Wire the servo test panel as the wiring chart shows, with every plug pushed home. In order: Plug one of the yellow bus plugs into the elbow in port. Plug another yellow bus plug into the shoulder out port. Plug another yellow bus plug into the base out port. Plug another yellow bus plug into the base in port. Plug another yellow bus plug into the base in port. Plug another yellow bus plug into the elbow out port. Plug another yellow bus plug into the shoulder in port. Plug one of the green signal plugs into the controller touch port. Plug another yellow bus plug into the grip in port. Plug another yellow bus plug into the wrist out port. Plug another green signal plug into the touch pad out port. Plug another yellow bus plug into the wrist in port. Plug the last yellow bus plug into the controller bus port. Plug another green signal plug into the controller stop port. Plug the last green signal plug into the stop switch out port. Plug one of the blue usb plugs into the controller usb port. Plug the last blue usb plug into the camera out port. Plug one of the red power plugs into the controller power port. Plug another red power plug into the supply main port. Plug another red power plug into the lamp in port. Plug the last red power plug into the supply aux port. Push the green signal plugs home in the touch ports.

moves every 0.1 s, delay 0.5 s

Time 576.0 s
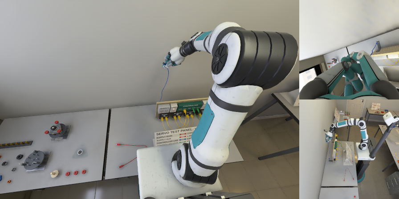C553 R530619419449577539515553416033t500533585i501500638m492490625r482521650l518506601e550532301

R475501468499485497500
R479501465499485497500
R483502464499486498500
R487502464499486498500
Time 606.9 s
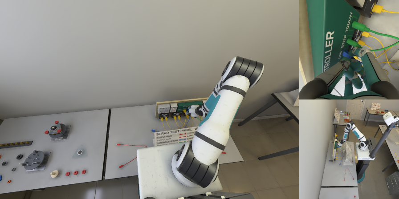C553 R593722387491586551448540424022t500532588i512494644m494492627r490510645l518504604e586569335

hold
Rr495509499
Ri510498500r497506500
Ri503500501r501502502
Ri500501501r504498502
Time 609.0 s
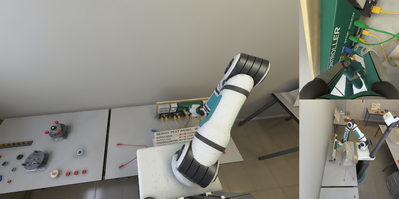C553 R591715384490585551451541423026t500532589i520493647m493492626r488516646l518504603e584563331

R454521483499473498500
R454521484500473498500
R455520485501473498500
R455519484501472498500
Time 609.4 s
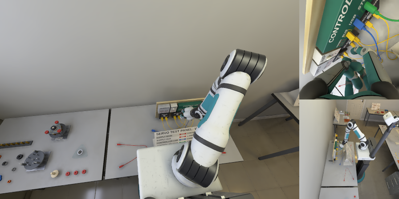C553 R573715376479586546477541412026t500532588i519494647m493492626r488516646l518504604e579561333

R456519482502473498500
R456521482501474498500
R458524484500477499500
R465529488498484502500
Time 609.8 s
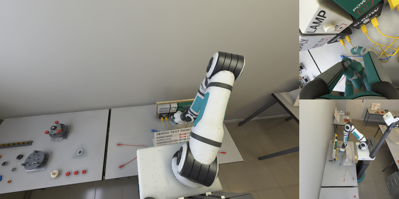C553 R552725369466588534516541410026t500532588i519494647m493492626r488516646l518504603e571568342

R474531492496492505500
R486527496496497507500
R496520499498499507500
R500511500499500505500
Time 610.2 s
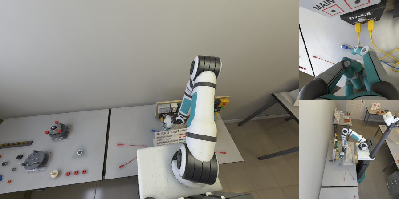C553 R532734361459589520552541425026t500532588i519494647m493492626r488516646l518504603e559577350

R501503499500500502500
hold
hold
hold
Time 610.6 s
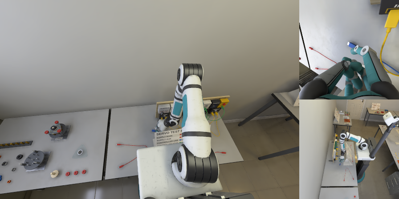C553 R520747357451587508561541432026t500532588i519494647m493492626r488516646l518504603e552591356

hold
hold
R501499500
R501499501
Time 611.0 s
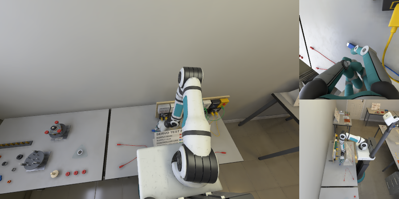C553 R520750357448585508560543432026t500532589i519494647m493492626r488516646l518504603e553595357

hold
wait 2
R497506501501500499500
R493514502501500497500
R492520502500501499500
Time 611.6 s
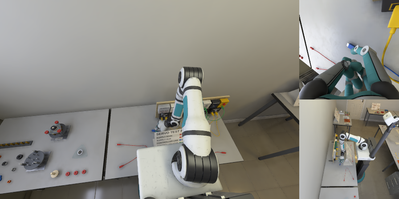C553 R520750358448585508560543432026t500532588i519494647m493492626r488516646l518504603e553595357

R493523503500502502500
R497520502500501502500
R500513500500500501500
R501506499
hold
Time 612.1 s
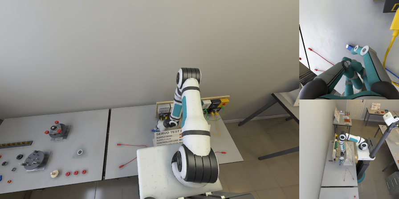C553 R518753359449586508560542432026t500532588i519494647m493492626r488516646l518504603e550598357

hold
hold
hold
hold
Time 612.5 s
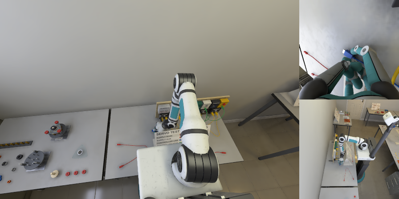C553 R516762360448585508559543431026t500532588i519494647m493492626r488516646l518504603e550607359

Ri487504497r509489496
Ri483506492r510486493
Ri483506491r510486492
Ri481508487r513484487
hold
Ri483509488r515487487
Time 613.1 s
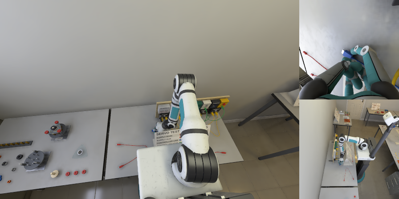C553 R517762360448585509559543431026t500532588i519494647m493492626r488516646l518504603e550607359

Rr515488488
hold
hold
R500490499500499499500
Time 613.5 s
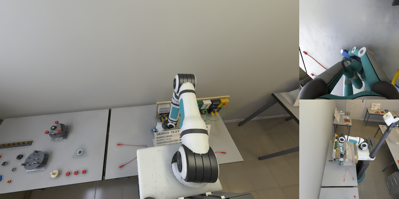C553 R517762360448585509559543431022t500532588i512493645m493492626r490509645l518504603e550607359

R500478499500499498500
R500465498500503499500
R501456497499508500500
R502450495498510503500
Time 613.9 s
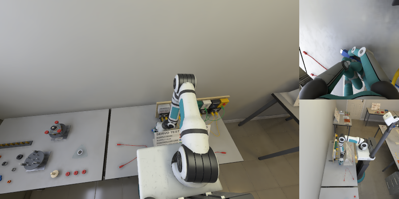C553 R517762360448585509559543431021t500532588i512493645m493492626r490508644l518504603e550607359

R504448494497510506500
R508447498499508507500
R512447502501507506500
R518449503501507505500
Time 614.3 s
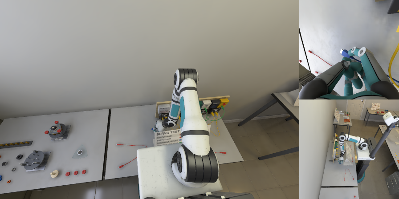C553 R517751359450586510557542429022t500532588i512493645m493492626r490508644l518504603e549598357

R525452503501507504500
R532456503501508503500
R537460502501510501500
R542464502501511500500
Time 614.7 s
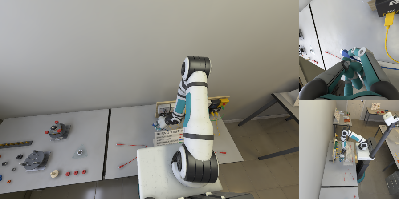C553 R519728359445582516544544422021t500532588i512493645m493492626r490508644l518504603e553577350

R545468503501512499500
R547473504501513499500
R549477504501514498500
R551481503501514497500
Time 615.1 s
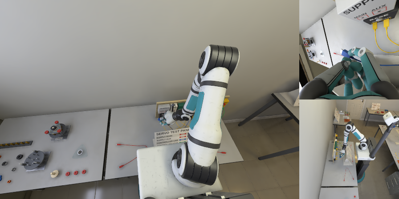C553 R530708360444579524532547418022t500532588i512493645m493492626r490508644l518504603e562559337

R553484503500514497500
R554487503500514497500
R554489503499515496500
R554491504499515496500
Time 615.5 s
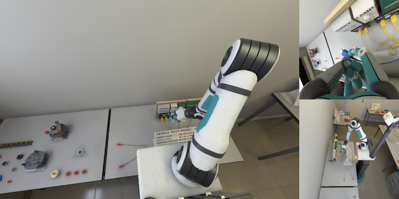C553 R550695363451579536516549414022t500532588i512493645m493492626r490508644l518504603e570547321

R555493504500514497500
R555496504500514497500
R555498505499514497500
R555500506499513497500
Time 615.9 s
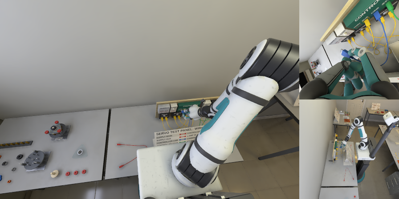C553 R574688364463581545499549413022t500532588i512493645m493492626r490508644l518504603e576542310

R555502507499513497500
R554505508499512498500
R553507509499512498500
R551511512500511498500
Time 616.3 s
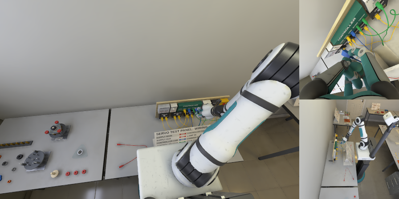C553 R598686367477583551482548414022t500532589i512493645m493492626r490508644l518504603e581541305

R548515514500510498500
R543521518499508499500
R536527522499507499500
R526534525499505500500
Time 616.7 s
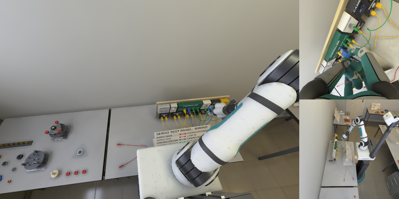C553 R623688370489584553468547418022t500532588i512493645m493492626r490508644l518504603e589546305

R516539525499503501500
R508541520499502502500
R503539514499502503500
R499532509
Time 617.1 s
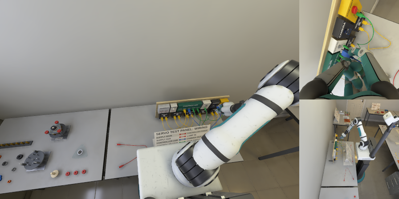C553 R644696377497585553458547422022t500532588i512493645m493492626r490508644l518504603e599556310

R498523506500500501500
R498511502
hold
hold
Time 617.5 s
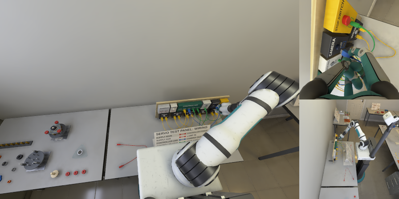C553 R651714387497586551453544423021t500532587i512493645m493492626r490508644l518504603e607573318

hold
hold
R499499500
hold
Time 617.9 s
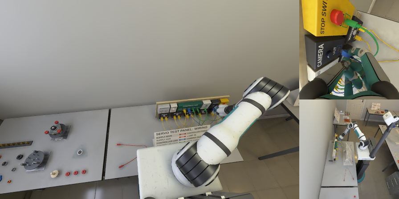C553 R650722389495586551452542424022t500532588i512493645m493492626r490508644l518504603e610583322

hold
hold
hold
hold
R498498498
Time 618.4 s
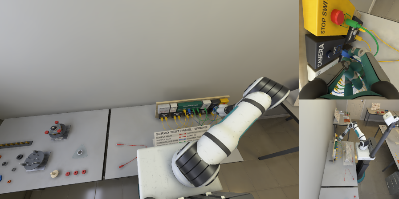C553 R650722389496586551452543424022t500532587i512493645m493492626r490508644l518504603e610582322

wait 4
R499499500
R500499502
R500499502
R499499502
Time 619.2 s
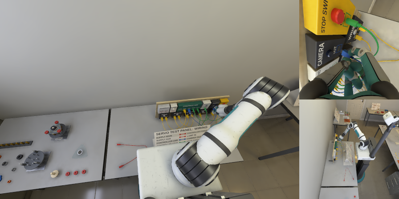C553 R650722389496586551452543424022t500532587i512493645m493492626r490508644l518504603e610582322

R499499501
R499499501
R499499501
R499499502
R499499502
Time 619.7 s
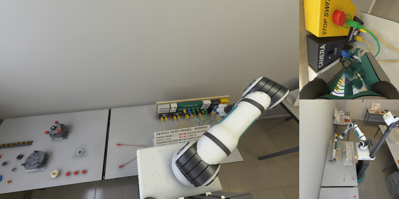C553 R650722390496586551452543424022t500532588i512493645m493492626r490508644l518504603e610583323

R499498503
R499498504
R498498504
R498498504
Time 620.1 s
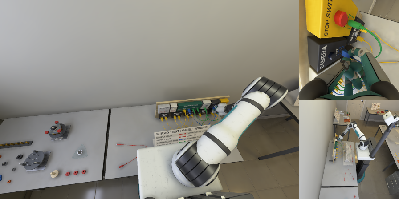C553 R650722391496586551452543424022t500532587i512493645m493492626r490508644l518504603e610583323

R499498505
hold
hold
hold
